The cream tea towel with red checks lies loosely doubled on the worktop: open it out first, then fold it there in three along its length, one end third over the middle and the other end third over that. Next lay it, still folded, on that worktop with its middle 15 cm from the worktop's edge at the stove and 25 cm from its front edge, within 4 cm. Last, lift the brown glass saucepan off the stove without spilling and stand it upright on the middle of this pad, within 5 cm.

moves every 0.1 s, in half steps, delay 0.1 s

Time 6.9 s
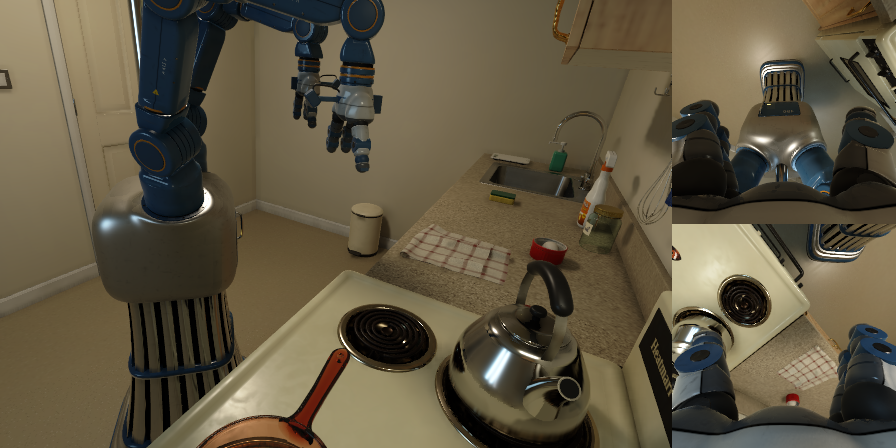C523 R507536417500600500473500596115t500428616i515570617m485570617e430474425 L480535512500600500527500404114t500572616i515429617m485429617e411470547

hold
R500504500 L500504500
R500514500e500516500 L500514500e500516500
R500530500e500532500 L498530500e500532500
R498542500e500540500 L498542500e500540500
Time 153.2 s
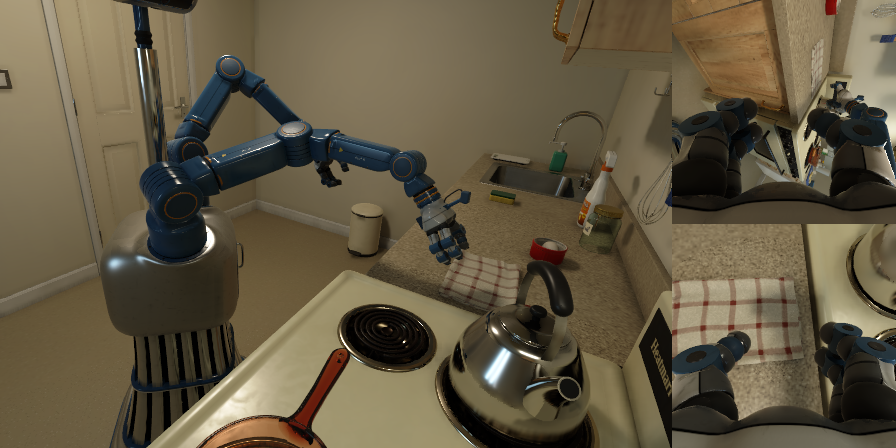C523 R571589434554572456440496420061t500458616i515541618m485542618e474550495 L507586552566550443538413468045t500534616i515466617m485466617e407516590

R422444441495524493500t500503500i500497500m500496500e473474522
R424442441495524493500t500505500i500496500m500496500e476478518
R424444439495524493500t500509498i500492499m500491499e482482513
R425452437495526495500t500499500i500500501m500499500
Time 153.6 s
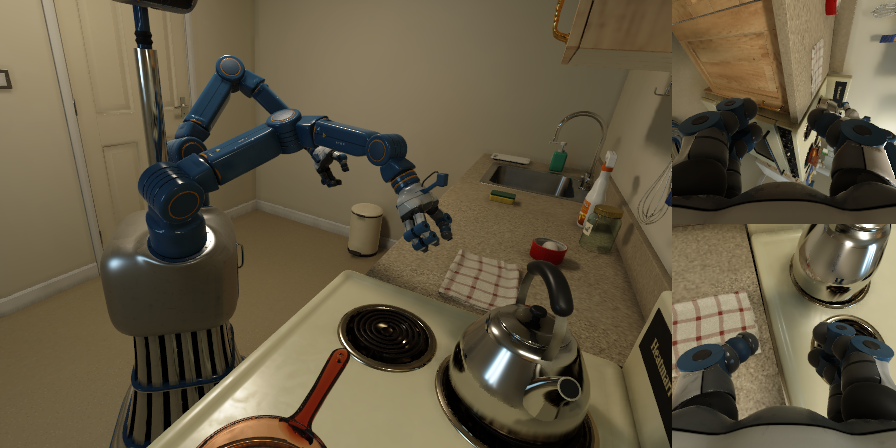C523 R556578422550568446428497430050t500464615i515536617m485536617e468544500 L507586552566550443538413468045t500534616i515466617m485466617e407516590

R429458434495528495500t500497501
R432466428495532495500i500503501
R435472423495536497500
R439482418496538499500
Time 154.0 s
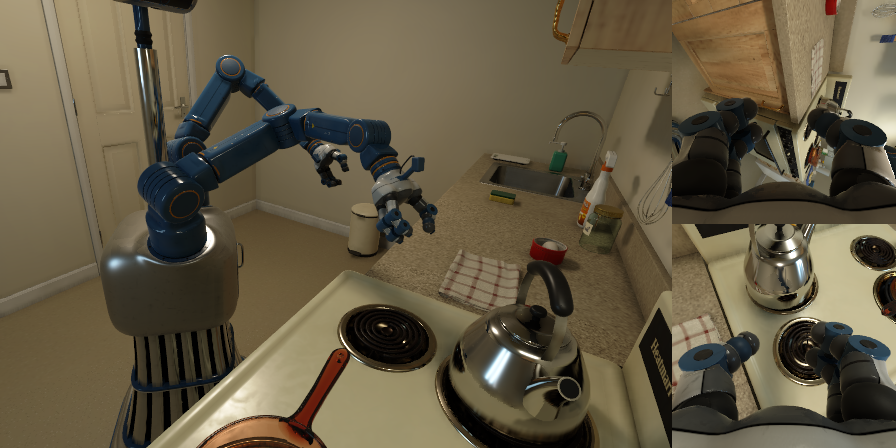C523 R540568408541563435416499446047t500465615i515534618m485534617e466541500 L507586552566550443538413468045t500534616i515466617m485466617e407516590

R442490414496540499500e541536465
R445498409496544499500
R447504407496546501500
R448508403498548500500
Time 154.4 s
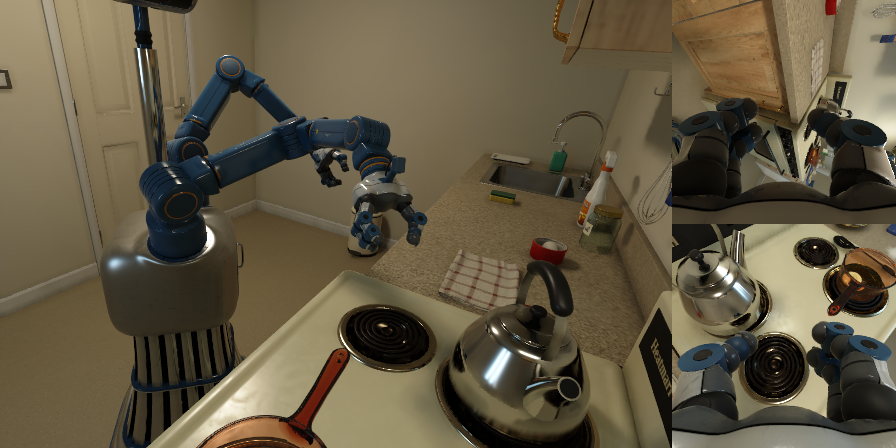C523 R525565387517560422402500478050t500463616i515535618m485535617e475548493 L507586552566550443538413468045t500534616i515466617m485466617e407516590

R448508403498548498500
R451508404496546501500
R451508408496544501500
R457506420498540500500
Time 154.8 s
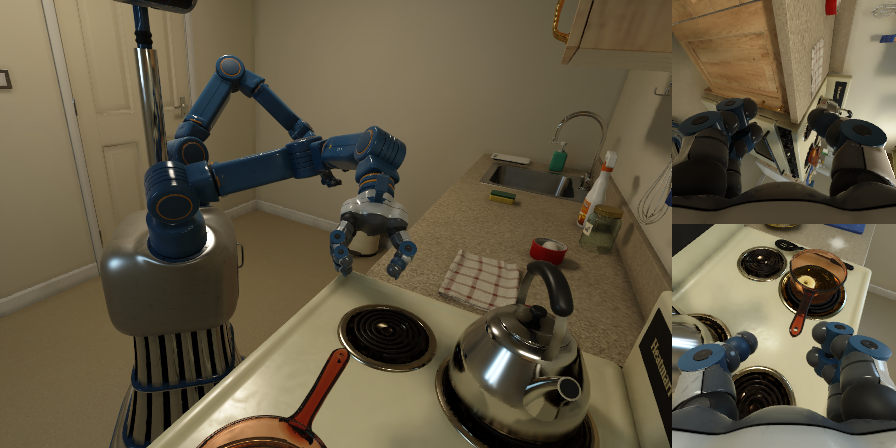C523 R514566365488559420401499515050t500463616i515535618m485535617e485556474 L507586552566550443538413468045t500534616i515466617m485466617e407516590

R465504435498532500500
R475504455498522500500
R484502472500514500500
R494500485500506498500
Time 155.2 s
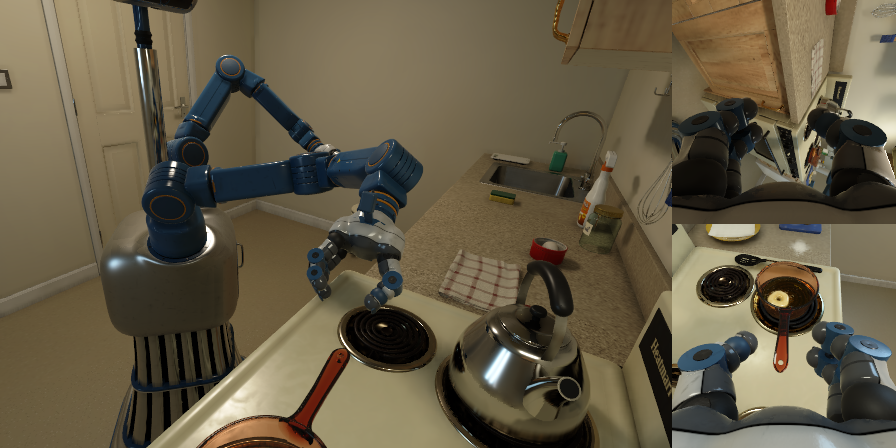C523 R506568351468557425408500539050t500463616i515535618m485535617e488560456 L507586551566550443538413468045t500534616i515466617m485466617e407516590

R497500494
hold
hold
R497514492e503516495
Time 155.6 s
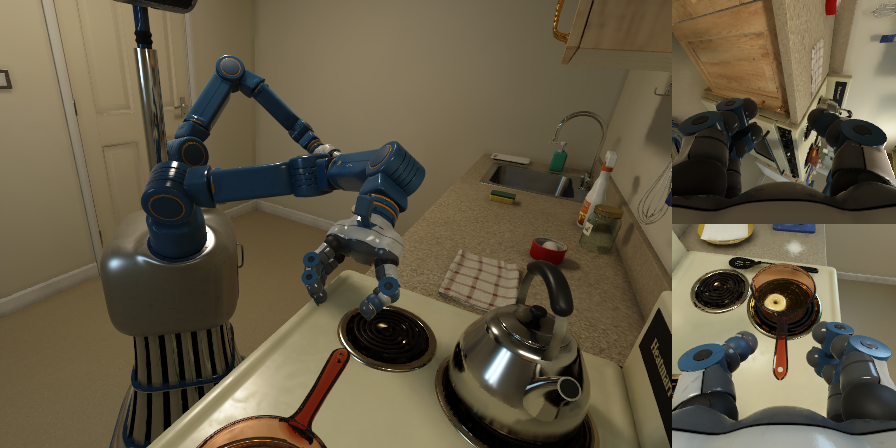C523 R505568349466558426409500542050t500463616i515535618m485535617e488560454 L507586552566550443538413468045t500534616i515466617m485466617e407516590

R493530483
R488544476
R485554472
R485558470
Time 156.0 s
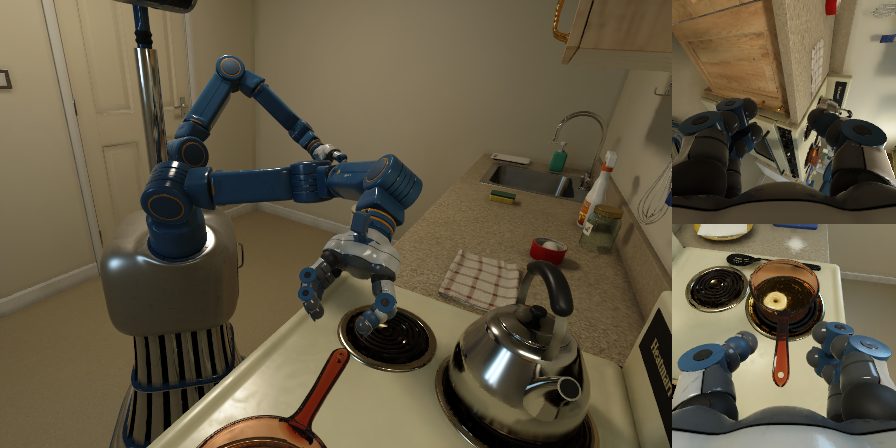C523 R504573346466558426409500542050t500463616i515535618m485535617e489564452 L507586552566550443538413468045t500534616i515466617m485466617e407516590

R487558470
R490548473
R491538479
R494532487
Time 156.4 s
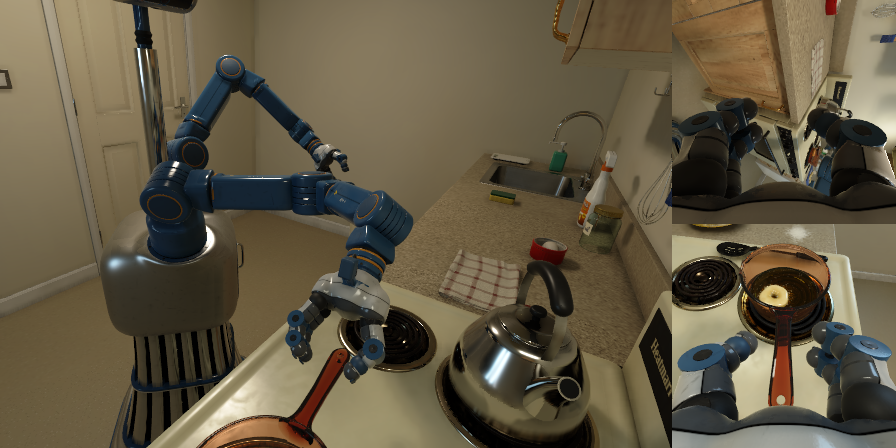C523 R501586339466558426409500542050t500463616i515535618m485535617e489569449 L507586552566550443538413468045t500534616i515466617m485466617e407516590

R494528489
R495528491
R495528491
R495524493
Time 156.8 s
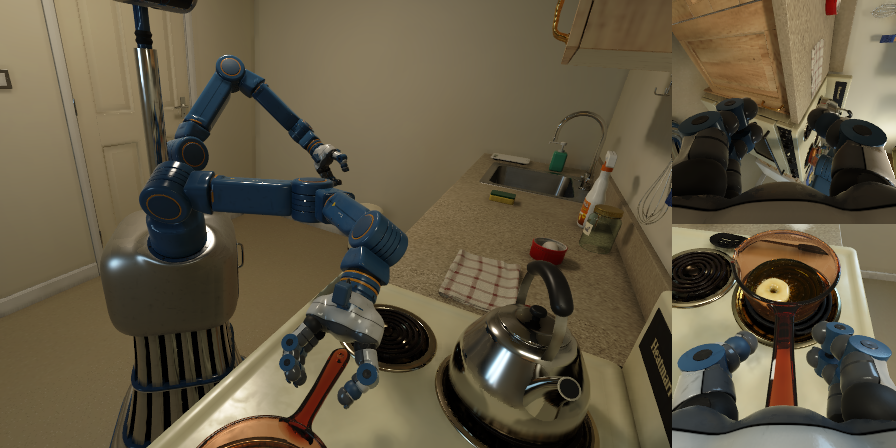C523 R500593336466558426409500542050t500463616i515535618m485535617e489573447 L507586552566550443538413468045t500534616i515466617m485466617e407516590

R495520493e500522498
R497512494e499518496
Re499506496
hold
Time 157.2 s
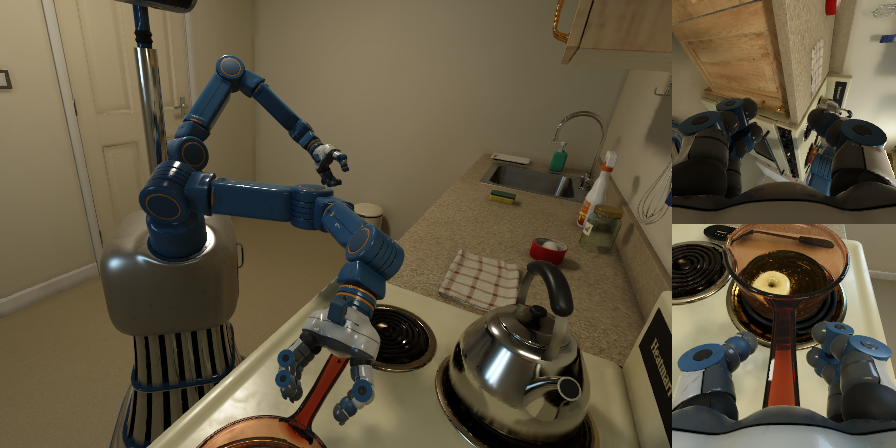C523 R499598335466558426409500542050t500463616i515535618m485535617e489576446 L507586552566550443538413468045t500534616i515466617m485466617e407516590

hold
hold
hold
R497500496500500502500t500505500i500494500m500496501
R497500494
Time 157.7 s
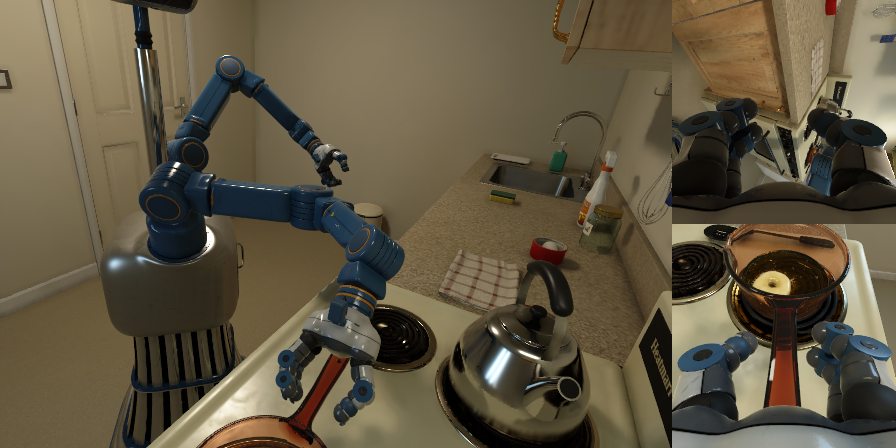C523 R499598335466558426409500542050t500463616i515535618m485535617e489576446 L507586552566550443538413468045t500534616i515466617m485466617e407516590

Rt500505500m500495500
Rt500506500i500494500m500494500
Rt500505500i500494500m500494500
Rt500506500i500494500m500494500
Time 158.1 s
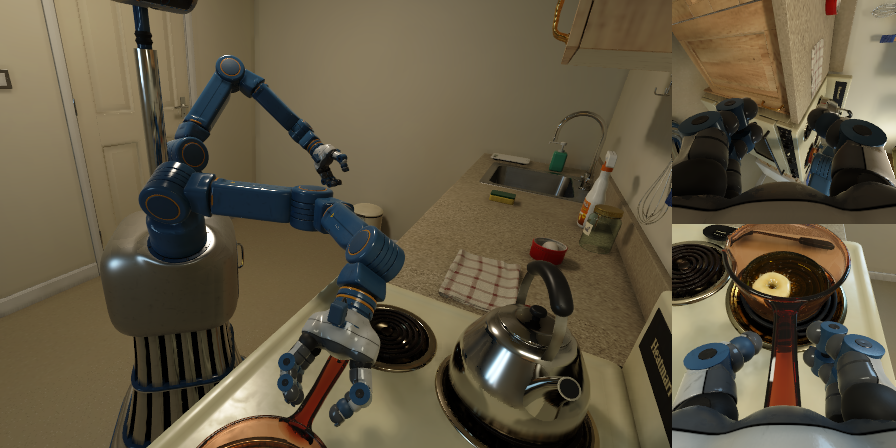C523 R499598334465557426409499542041t500467616i515530618m485531618e489577445 L507586552566550443538413468045t500534616i515466617m485466617e407516590

Rt500506500i500494500m500494500
Rt500506500i500494500m500494500
Rt500506500i500494500m500494500
Rt500506500i500494500m500494500
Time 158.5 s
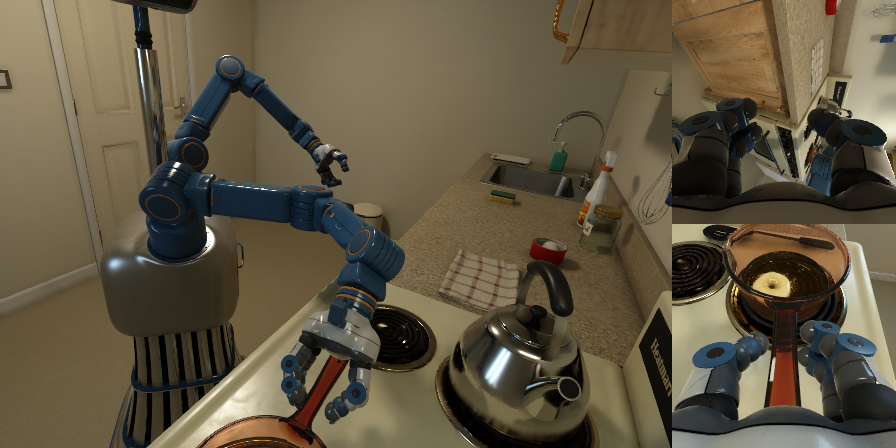C523 R499598334465557426409500542027t500475616i515523618m485524618e489577445 L507586552566550443538413468045t500534616i515466617m485466617e407516590

Rt500506499i500493499m500494499
Rt500506499i500499499m500493499
Rt500500499i500499499m500494500
Rm500495500
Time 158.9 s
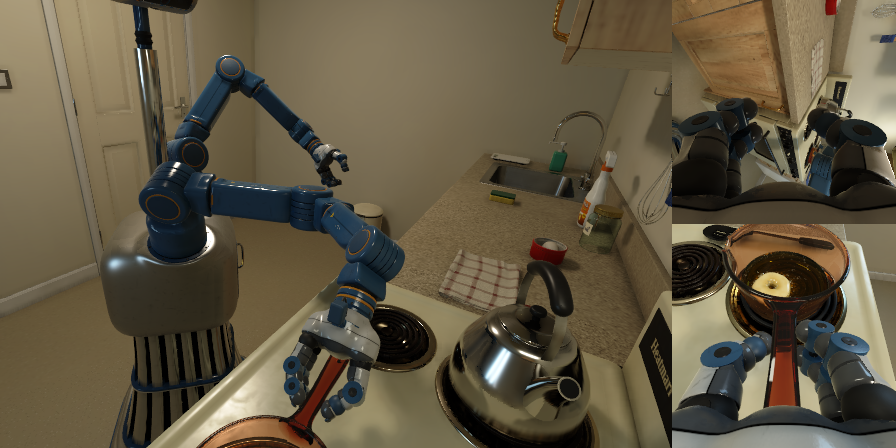C523 R499598334465557426409500542018t500479616i515520619m485518618e489577445 L507586552566550443538413468045t500534616i515466617m485466617e407516590

R498500498m500493503
Rm500493502
Rm500492500
Ri500498499
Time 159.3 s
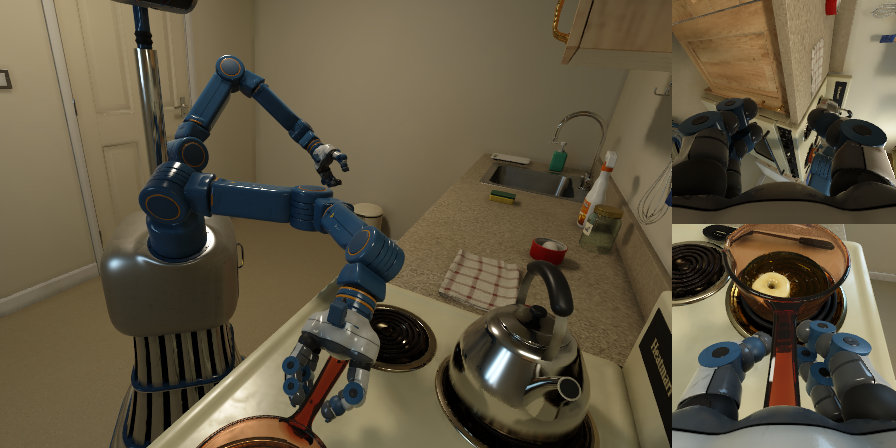C523 R499598334465557426409499542017t500478616i515521618m485514621e489577445 L507586552566550443538413468045t500534616i515466617m485466617e407516590

R500492500496500501500t500507497i500493497m500492495
R500480500492500503500t500513493i500488494m500489493
R500466500490500504500
R498458502492498503500t500513492i500487493
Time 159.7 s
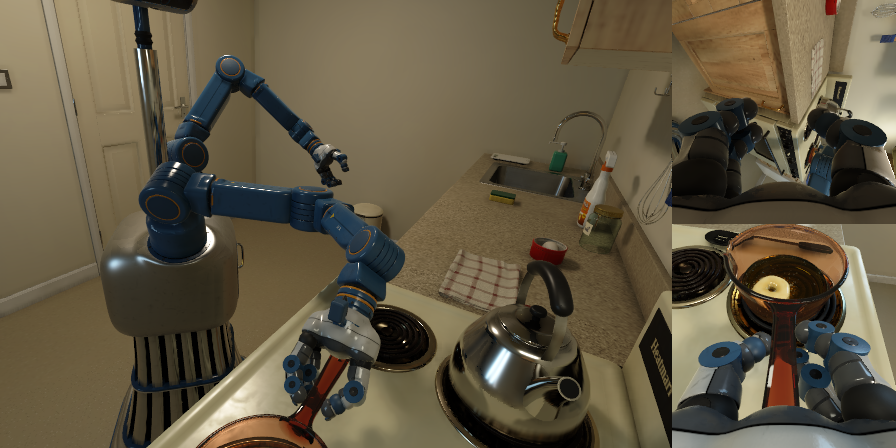C523 R499596334465555424409500542011t500479615i515519617m484506618e489577446 L507586551566550443538413468045t500534616i515466617m485466617e407516590

R498452500t500514491i501486492m502494496
R498450502494500501500t500514491m506493495
R498454502m510492495
R498464502494502503500t500511493i500495497m510488493
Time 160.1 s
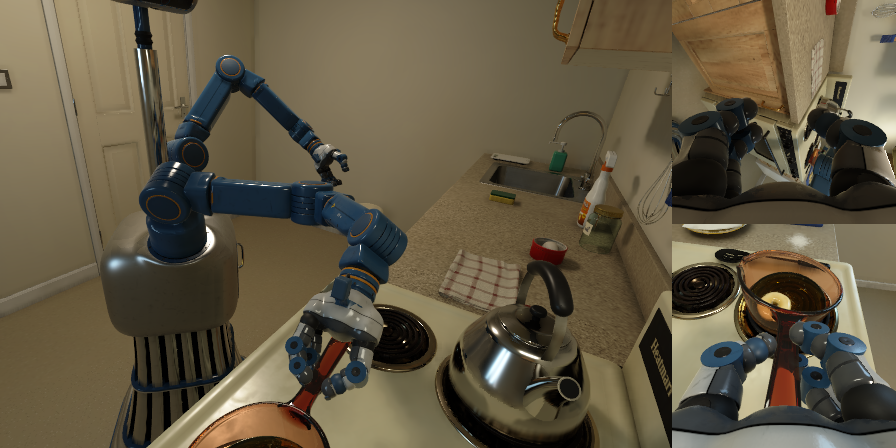C523 R499588334465553423409500541003t500483613i515511613m475507617e489573446 L507586551566550443538413468045t500534616i515466617m485466617e407516590

R500472500t500508495i500498500m513485492
R498484500492500503500i500500501m516485493
Rm518484492
Rt500507496i500499500m516485494
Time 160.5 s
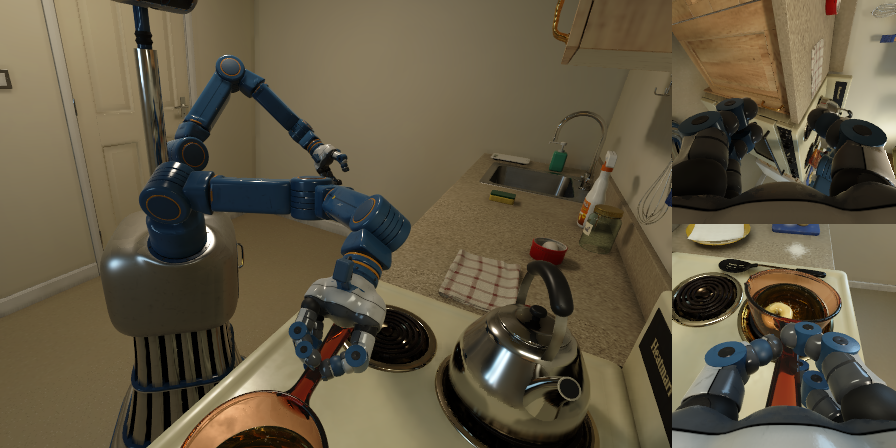C523 R499583334464552423409500542000t500488611i515506611m469509617e489571446 L507586551566550443538413468045t500534616i515466617m485466617e407516590

Rm514484493
Rm515484493
hold
hold
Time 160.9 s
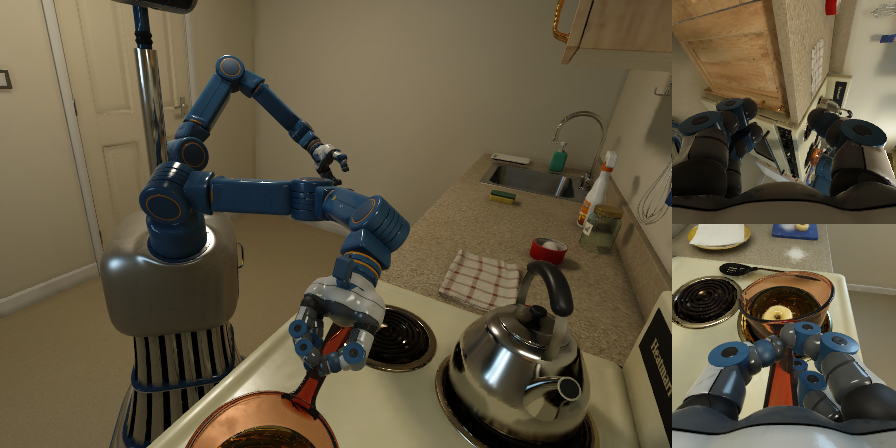C523 R499583334464551422409500542000t500491610i515506611m469509618e489572446 L507586552566550443538413468045t500534616i515466617m485466617e407516590

hold
hold
Rt500504498
hold
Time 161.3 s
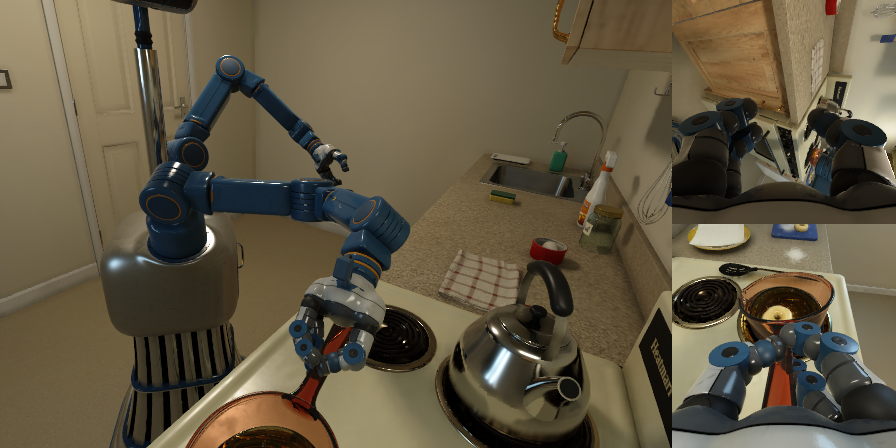C523 R499583334464550422409500542000t500491610i515506611m469509618e489572446 L507586552566550443538413468045t500534616i515466617m485466617e407516590

hold
hold
hold
hold
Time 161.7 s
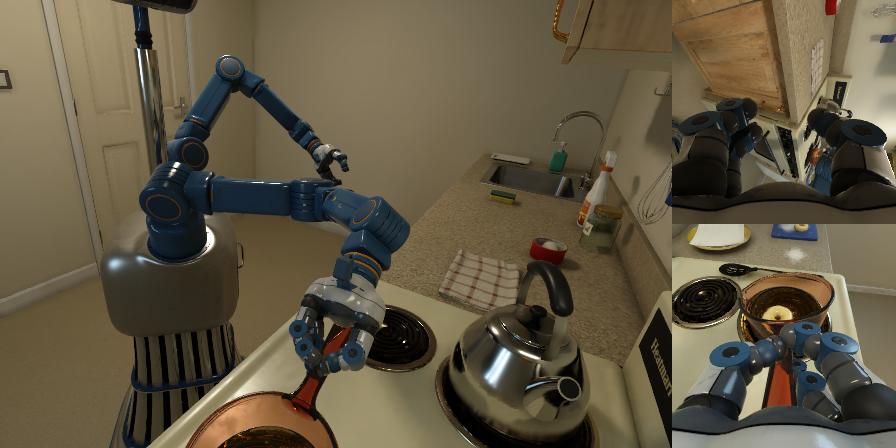C523 R499583334464550422409500542000t500491610i515506611m468509618e489572446 L507586552566550443538413468045t500534616i515466617m485466617e407516590

hold
hold
hold
hold
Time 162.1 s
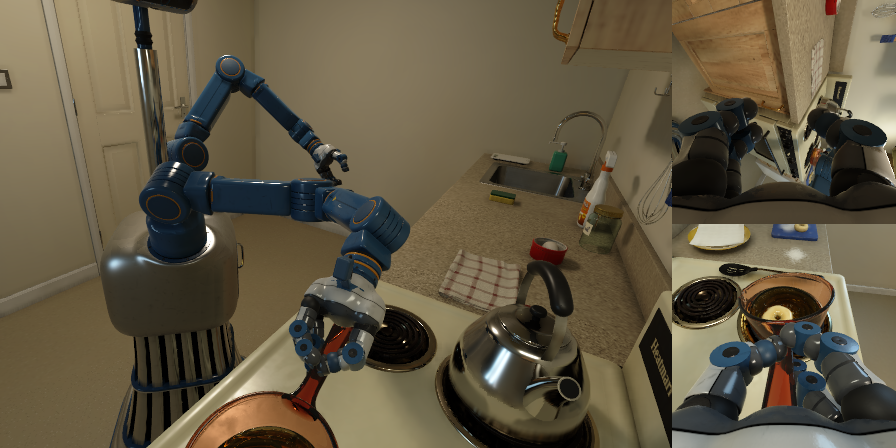C523 R499583334464550421409500542000t500491610i515506611m468509618e489572446 L507586552566550443538413468045t500534616i515466617m485466617e407516590

hold
hold
hold
hold
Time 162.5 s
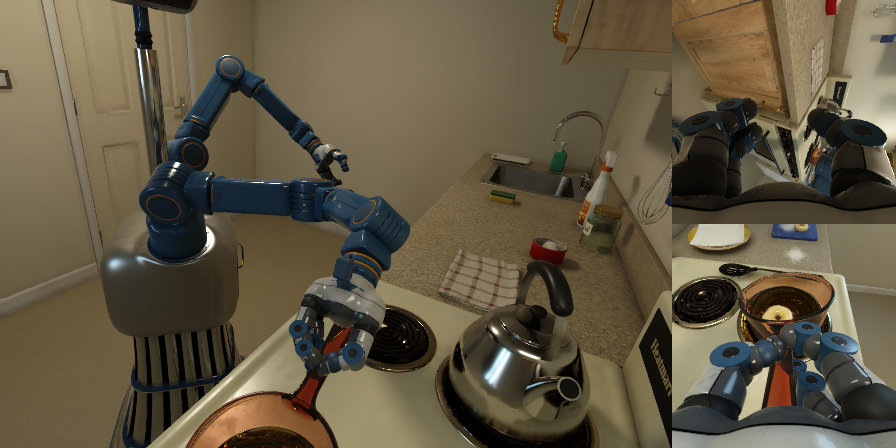C523 R499583334464550421409500542000t500491610i515506611m468509618e489572446 L507586552566550443538413468045t500534616i515466617m485466617e407516590

hold
R499506506494498499500
R498514512486498498500
R497518517484500499500
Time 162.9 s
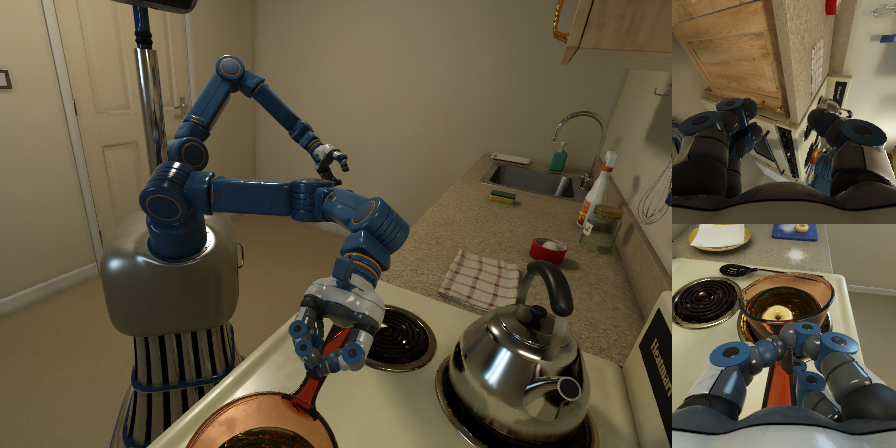C523 R499583334464550421409501542000t500491610i515506611m468509618e489573448 L507586552566550443538413468045t500534616i515466617m485466617e407516590

R497520517483500497500
R496518515485500496500
R496514513488500498500
R497510509491498497500
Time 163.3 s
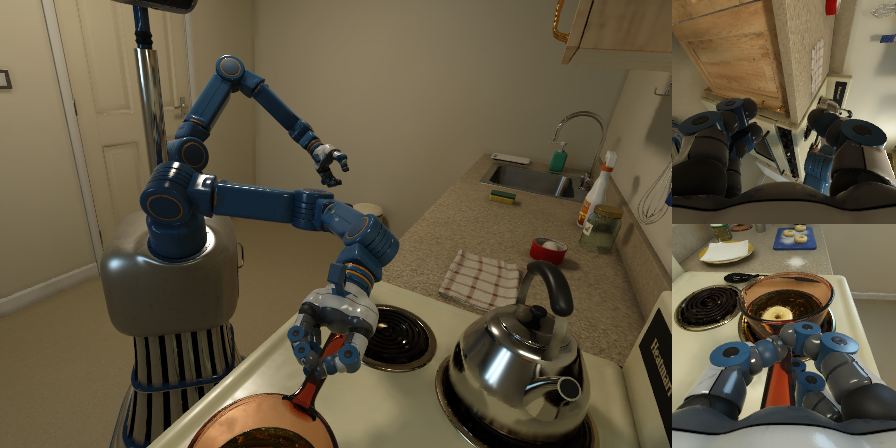C523 R498588338465539415409509541000t500491610i515506611m469509618e490582455 L507586552566550443538413468045t500534616i515466617m485466617e407516590

R497508507495498497500
R497508507496500499500
R499510508494500499500
R499510508494500499500
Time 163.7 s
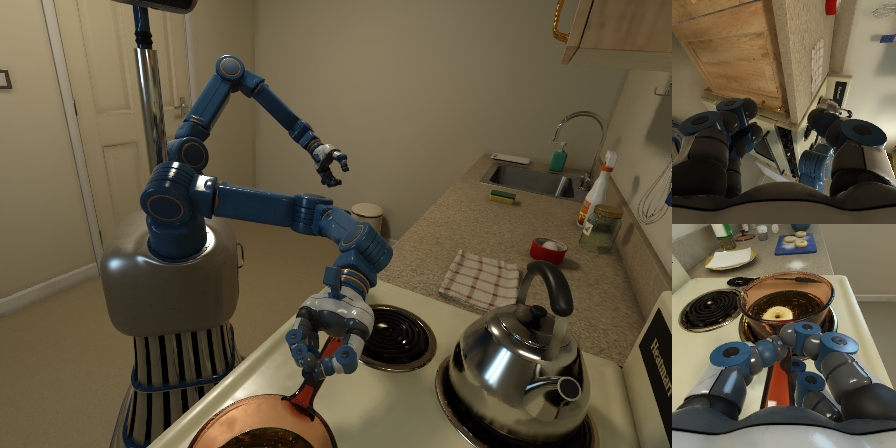C523 R497590339467535413409513540000t500491610i515506611m468508618e489586458 L507586552566550443538413468045t500534616i515466617m485466617e407516590

R497508507496500499500
R497504505498500498500
R498500502
hold
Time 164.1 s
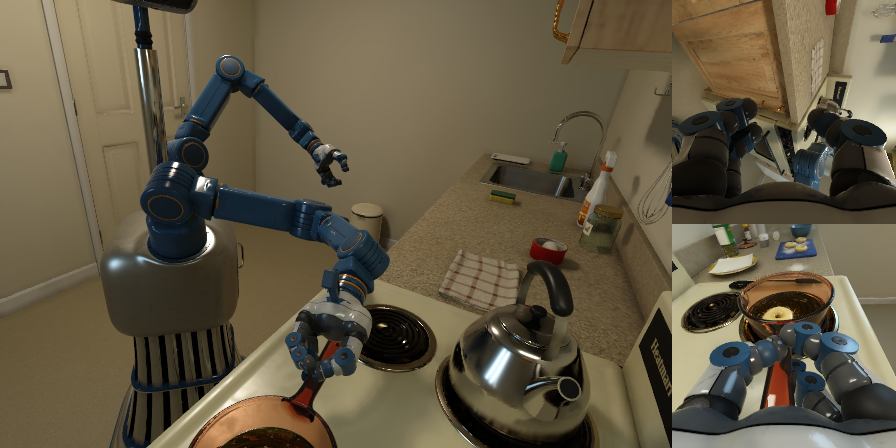C523 R497592340467531411409516539000t500491610i515506611m469508618e488591460 L507586552566550443538413468045t500534616i515466617m485466617e407516590

hold
hold
hold
hold
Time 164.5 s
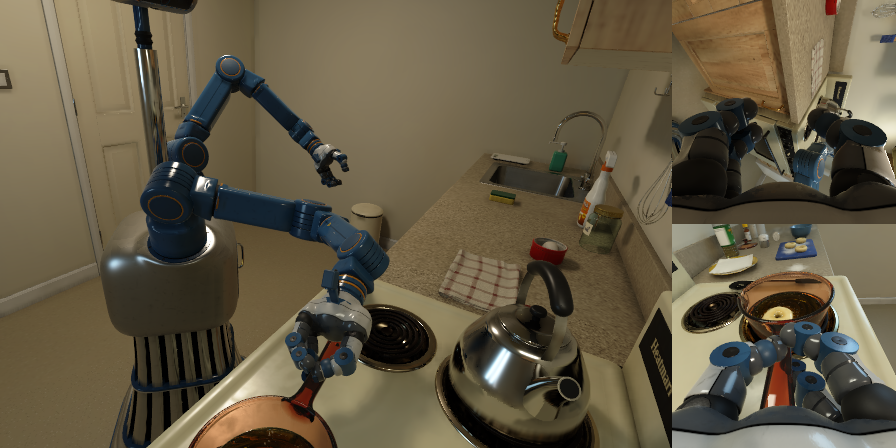C523 R497593340467531411409516539000t500491610i515506611m469508618e488591460 L507586552566550443538413468045t500534616i515466617m485466617e407516590

R498498500504500499500
hold
hold
hold
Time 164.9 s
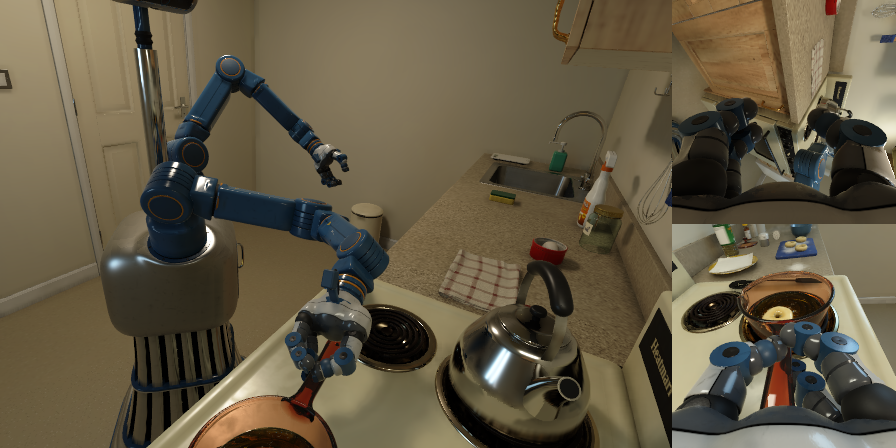C523 R497592340467532411409516539000t500491610i515506611m468508618e488590460 L507586552566550443538413468045t500534616i515466617m485466617e407516590

R500498502
R500500502502502500500t500501499i500502501m513486494
R500502500t500489504i500511504m513498500
R498502500502500500500t500480506i500521506m515515502
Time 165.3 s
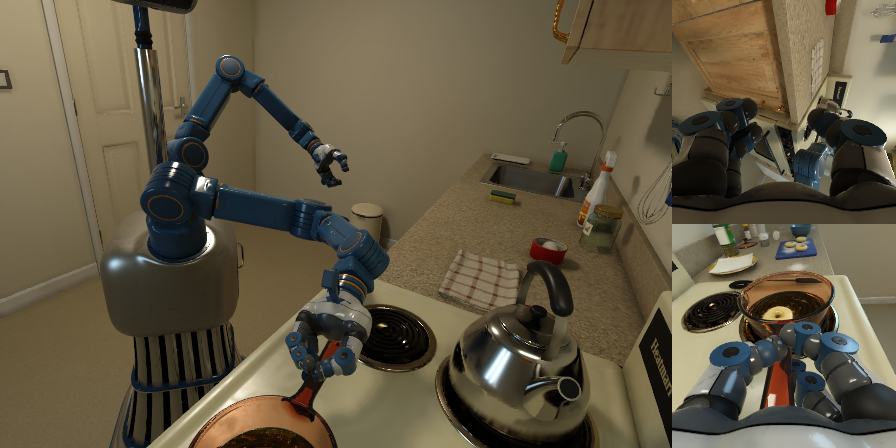C523 R497593341467531411409516539000t500491610i515506611m468509618e488590460 L507586552566550443538413468045t500534616i515466617m485466617e407516590

R498502500t500473506i500524505m515526500
R500502500m507527499
Ri500515501m504520498
Rm502513498
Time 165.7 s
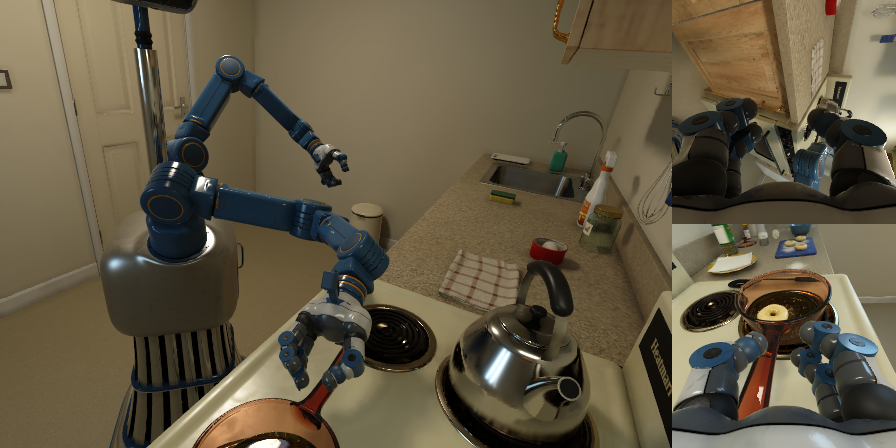C523 R497593341467532411409516539026t500473615i515524617m482518619e488590460 L507586552566550443538413468045t500534616i515466617m485466617e407516590

hold
hold
hold
hold
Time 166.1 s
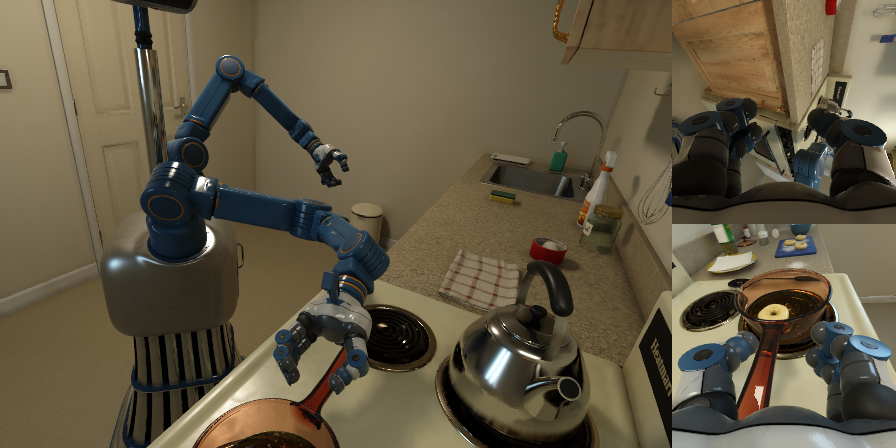C523 R497593341467532411409516539048t500464616i515534617m484534617e488590460 L507586552566550443538413468045t500534616i515466617m485466617e407516590

hold
R498500498504500501500
R500500498515500504500
R500500498521500505500
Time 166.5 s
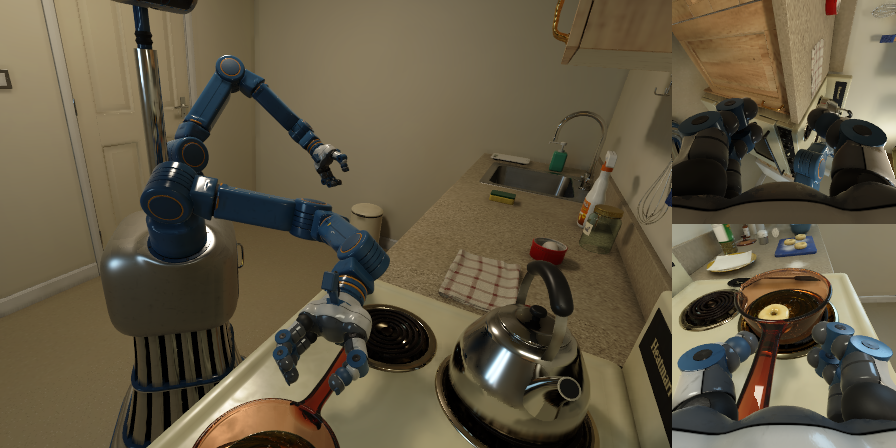C523 R497593340467533412409515540050t500463616i515535617m484536617e489590460 L507586552566550443538413468045t500534616i515466617m485466617e407516590

R500502498523500505500
R500502498525500504500
R499500496525500506500
R499502496524500508500e501474469
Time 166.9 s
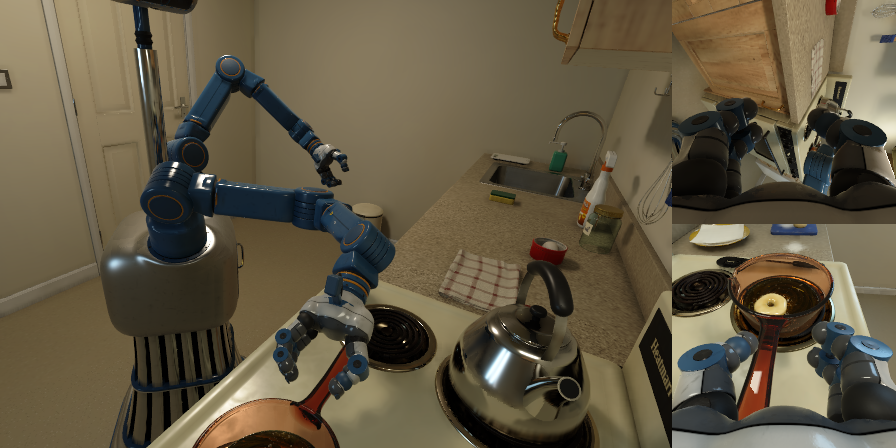C523 R497594340465547419409504541050t500463616i515535617m484536617e490580456 L507586552566550443538413468045t500534616i515466617m485466617e407516590

R499504496522502511500
R497506496520502513500
R497508496518502513500
R497512496517502518500
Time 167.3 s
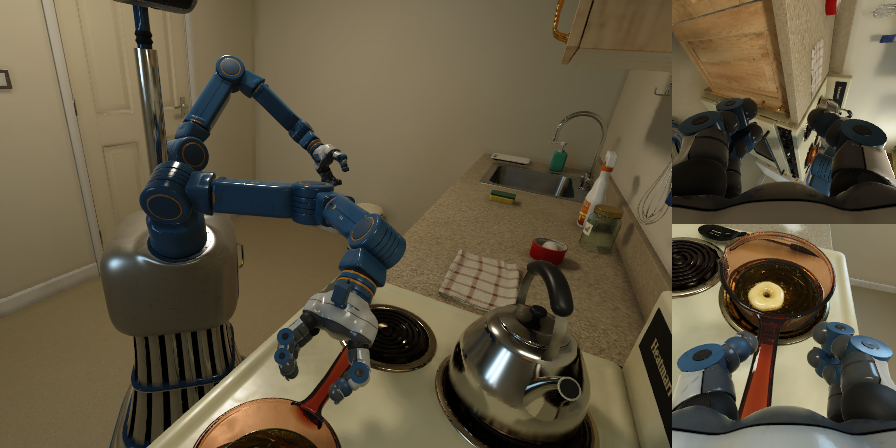C523 R498594339460556428410490541050t500463616i515535617m484536617e489575449 L507586552566550443538413468045t500534616i515466617m485466617e407516590

R499512496515500520500
R499512496513500520500
R501508496511500519500
R499506496508500513500
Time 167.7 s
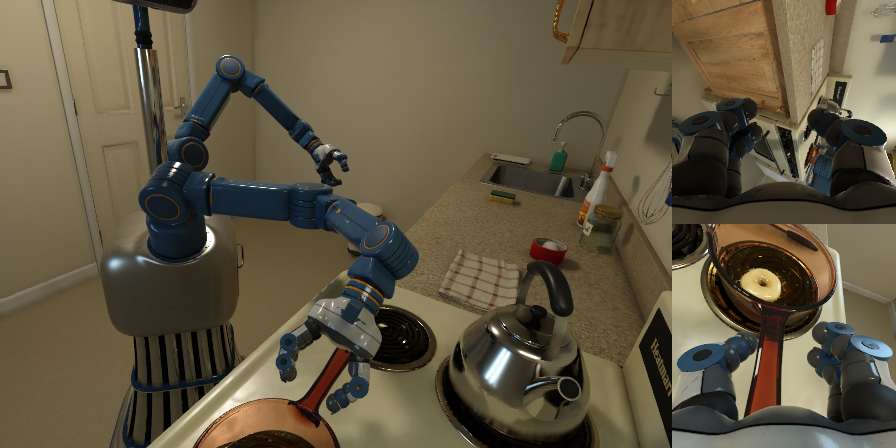C523 R497597339451558435413472540050t500463616i515535617m484536617e489574442 L507586552566550443538413468045t500534616i515466617m485466617e407516590

hold
hold
hold
hold
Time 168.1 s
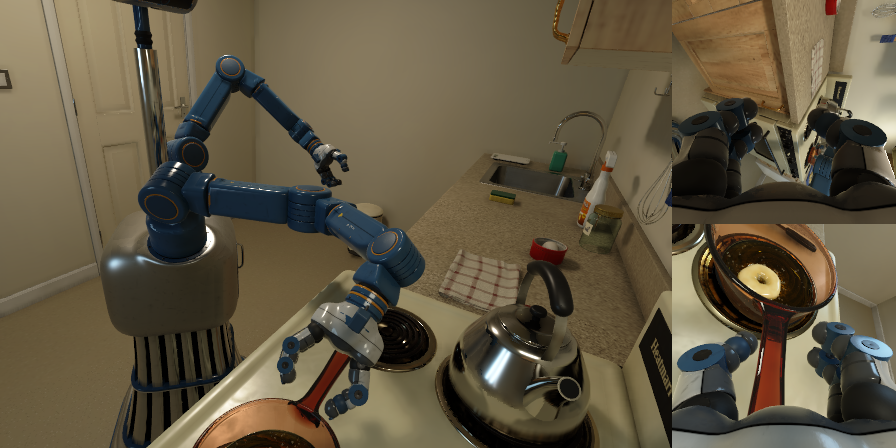C523 R497598338448558437415465539050t500463616i515535617m484536617e488575440 L507586552566550443538413468045t500534616i515466617m485466617e407516590

R500500500
hold
hold
hold
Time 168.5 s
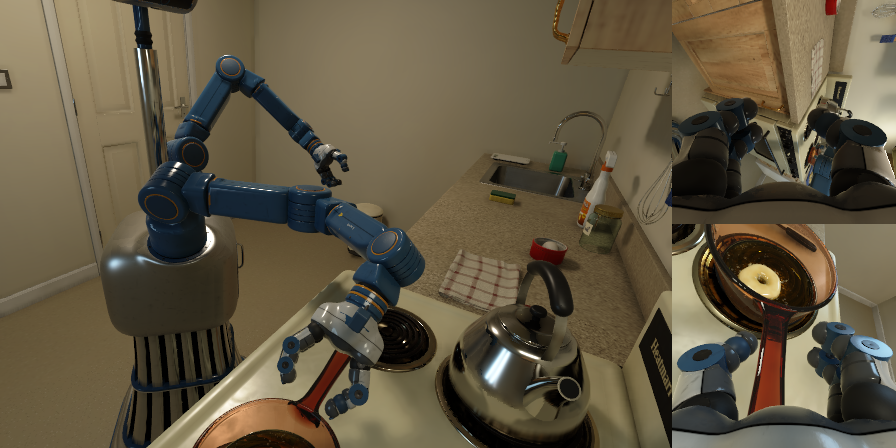C523 R497598338448558437414466539050t500463616i515535617m484536617e488575440 L507586552566550443538413468045t500534616i515466617m485466617e407516590

hold
R506500499500502500500
R512498496500504500500
R511498494
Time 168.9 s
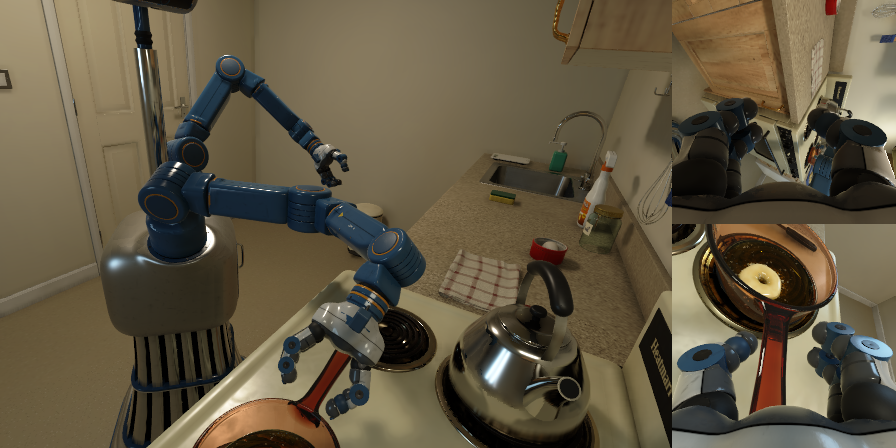C523 R498598338448558437415466539050t500463616i515535617m484536617e488575439 L507586552566550443538413468045t500534616i515466617m485466617e407516590

R510500496500502500500
R506500499
hold
hold
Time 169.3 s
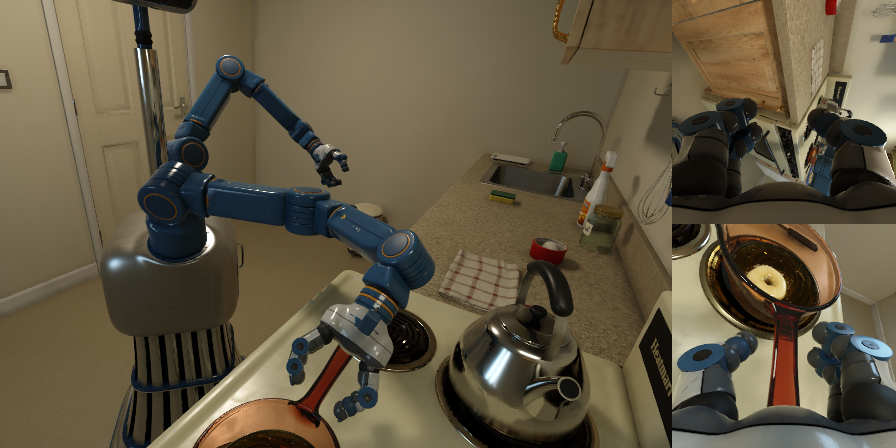C523 R500598338447558438415466541050t500463616i515535617m484536617e487575436 L507586552566550443538413468045t500534616i515466617m485466617e407516590

Rt500505500i500496500m500496500
hold
Rt500505500i500496500m500496500
Rt500505500i500496500m500496500
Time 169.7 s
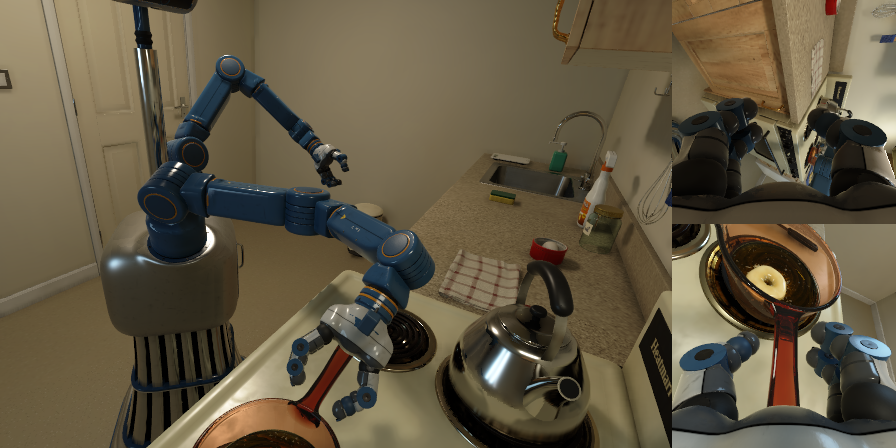C523 R500598337447558438415466541047t500465616i515534617m484535617e487575436 L507586552566550443538413468045t500534616i515466617m485466617e407516590

Rt500505500i500496500m500496500
Rt500505500i500496500m500496500
Rt500505500i500496500m500496500
Rt500505500i500496500m500496500
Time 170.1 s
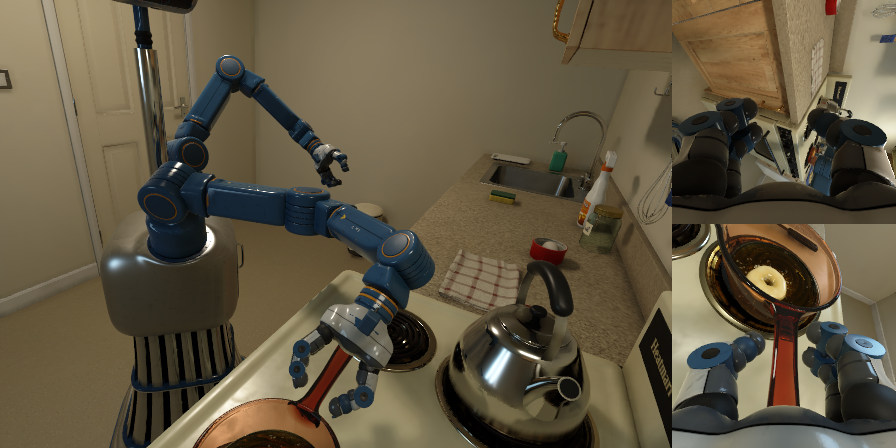C523 R500598337447558438415466541036t500471616i515529617m484530617e487575436 L507586552566550443538413468045t500534616i515466617m485466617e407516590

Rt500505500i500496500m500496500
Rt500505500i500496500m500496500
Rt500505500i500495500m500496500
Rt500505500i500495500m500495500
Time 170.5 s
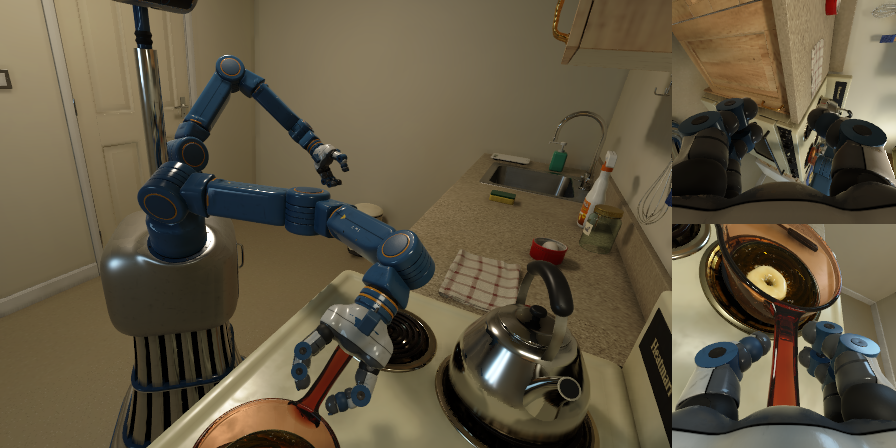C523 R500598337447558438415466541027t500476616i515525617m484526617e487575436 L507586552566550443538413468045t500534616i515466617m485466617e407516590

Rt500505500i500495500m500495500
Ri500495500m500495500
Rt500499500i500495500m500495500
Ri500500499m500495500
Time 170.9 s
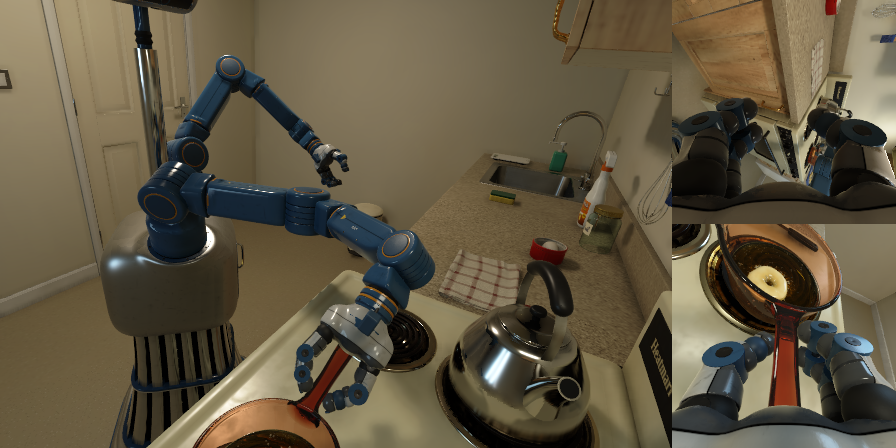C523 R500598337447558438415466541018t500481616i515521618m484521617e487575436 L507586552566550443538413468045t500534616i515466617m485466617e407516590

Rt500499499m500495500
R500500498i500501499m500495500
Rm500494502
Rm500493502
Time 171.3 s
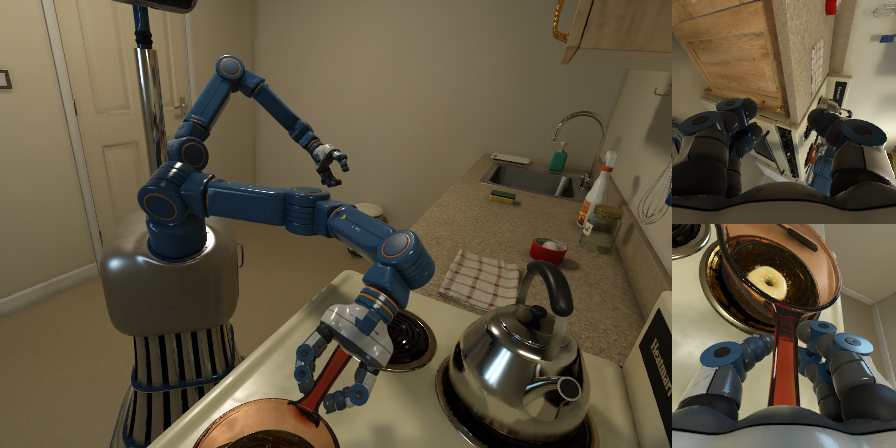C523 R500598337447558438415466541017t500479616i515521617m484516618e487575436 L507586552566550443538413468045t500534616i515466617m485466617e407516590

Rm500492501
Rm500492499
Rm500494498
Rt500506497i500495498m500493496
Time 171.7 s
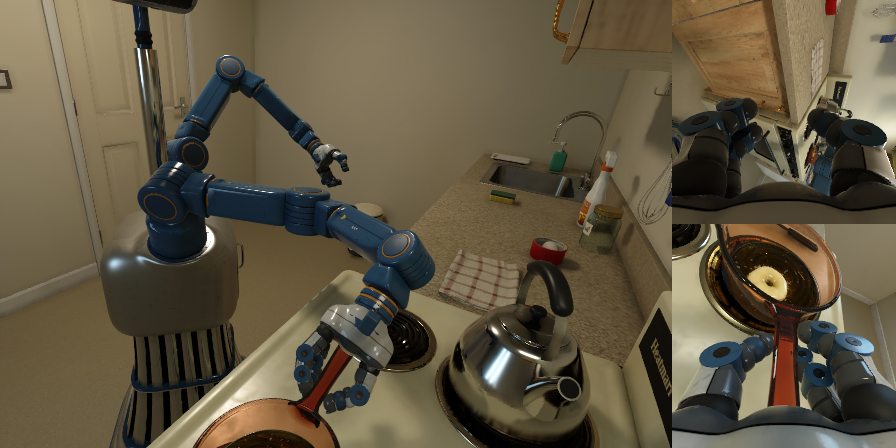C523 R500598337447558438415466541015t500479616i515521617m484512621e487575435 L507586552566550443538413468045t500534616i515466617m485466617e407516590

Rt500513493i500490495m500488492
Rt500518489i500487493m501486490
Ri500490495
Rt500514492i499492496m501492495
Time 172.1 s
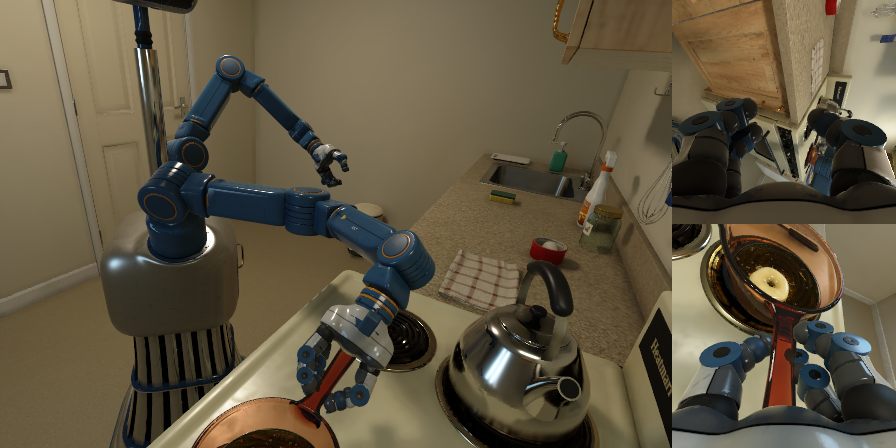C523 R500598337447558438415466541011t500480615i516518616m484508619e487575436 L507586552566550443538413468045t500534616i515466617m485466617e407516590

Rt500511494i499493497m501497498
Rt500513493i499491496m502496498
Rt500510494i499493497m502497498
Rm502496498
